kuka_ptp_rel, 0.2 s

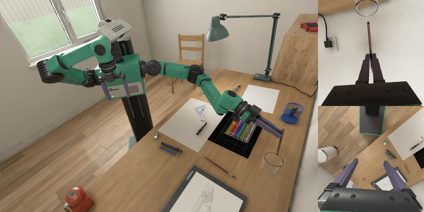R joints 126 20 -77 104 130 -103 93, 330 23 1104, 0 0 -100, 0 100 0, 80. L joints 19 76 -27 76 6 -29 79, 578 647 973, 77 56 -29, -59 81 1, 8. Torso joints 681. Camera 965 223 1499, -79 -3 -61, 8 99 -14

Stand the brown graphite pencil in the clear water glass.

R: PTP_REL {A1 -0.03, A2 -0.03, A3 -0.02, A4 -0.06, A5 -0.03, A6 -0.01, A7 -0.04}
L: PTP_REL {A1 0.59, A2 -1.50, A3 -0.16, A4 -1.15, A5 -1.09, A6 0.32, A7 -0.27}
L: GRIP(8.0)
